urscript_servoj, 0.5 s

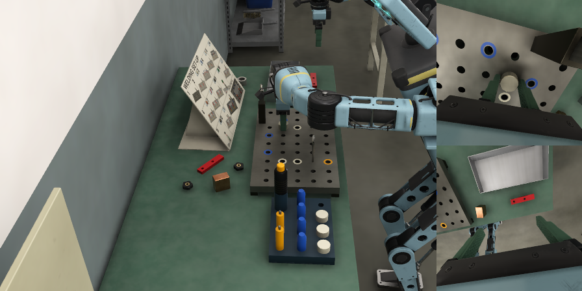R joints 144 78 -93 117 -74 108 -139, 389 -403 236, 0 1 -100, -1 -100 -1, 110. L joints 117 0 -96 72 93 -84 72, 519 -63 57, 0 0 -100, -1 -100 0, 39. Torso joints 405. Base. Camera 492 1579 1165, 13 -80 -59, -99 -11 -7
servoj([2.5121, 1.3643, -1.6278, 2.0343, -1.2886, 1.8845, -2.4212]) # right
rq_move(0) # right
servoj([2.0426, -0.0085, -1.6803, 1.2497, 1.6145, -1.4646, 1.2482]) # left
rq_move(166) # left
set_torso([0.405])
set_base([0.000, 0.000, 0.0000])

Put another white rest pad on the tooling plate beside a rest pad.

servoj([2.0661, 0.0017, -1.6585, 1.2653, 1.6288, -1.4920, 1.2527]) # left
rq_move(152) # left
